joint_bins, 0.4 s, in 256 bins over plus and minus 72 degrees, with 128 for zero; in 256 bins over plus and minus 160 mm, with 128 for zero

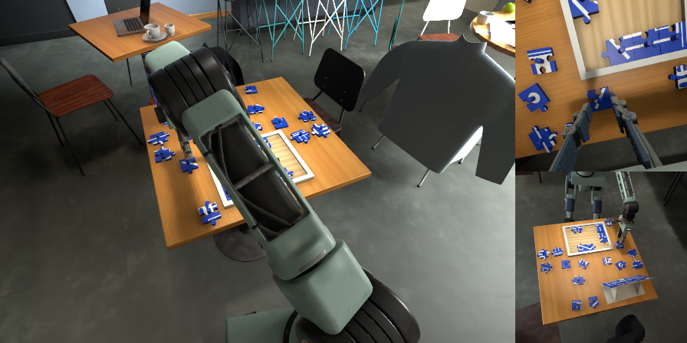R joints -31 57 -16 58 15 67 90, 625 260 84, 0 -1 -100, -96 -28 0, 40. Torso joints 280. Base. Camera -3 123 663, 64 -10 -76, -16 -99 0

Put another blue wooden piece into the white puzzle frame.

128 131 128 124 128 130 131 74 128 128 128 128
